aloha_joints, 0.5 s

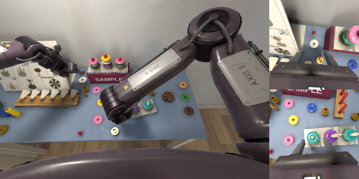R joints 100 -4 -116 114 -67 -26 14, 368 61 87, 41 9 -91, 22 -98 0, 64. L joints 103 59 -120 92 -50 -8 -56, 602 346 123, 43 0 -90, 2 -100 1, 70. Torso joints 764. Base. Head -2 56. Camera 127 1 643, 55 -2 -83, -4 -100 0
[1.802, 1.022, -2.097, 1.609, -0.869, -0.141, -0.980, 0.64, 1.754, -0.068, -2.031, 1.987, -1.169, -0.446, 0.242, 0.58, 0.764, 0.000, 0.000, 0.000, -0.036, 0.979]

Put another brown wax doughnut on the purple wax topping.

[1.804, 1.022, -2.096, 1.609, -0.872, -0.139, -0.980, 0.64, 1.852, 0.184, -2.057, 2.296, -1.180, -0.491, 0.269, 0.58, 0.763, 0.000, 0.000, 0.000, -0.037, 0.978]
